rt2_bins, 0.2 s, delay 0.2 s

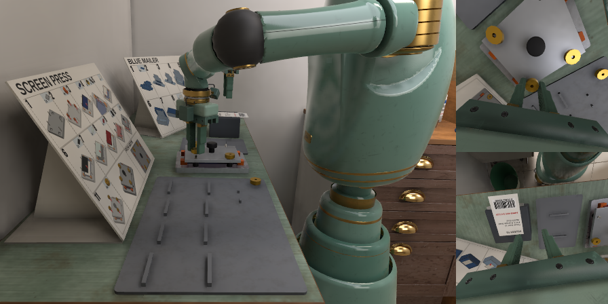R 361 -299 162, 0 0 -100, -13 99 0, 40. L 456 32 67, 0 0 -100, -70 71 0, 25. Base. Camera 429 876 334, -6 -95 -31, -100 5 5

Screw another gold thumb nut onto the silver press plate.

0 128 128 128 128 128 128 162 128 128 128 129 127 128 203 128 128 128
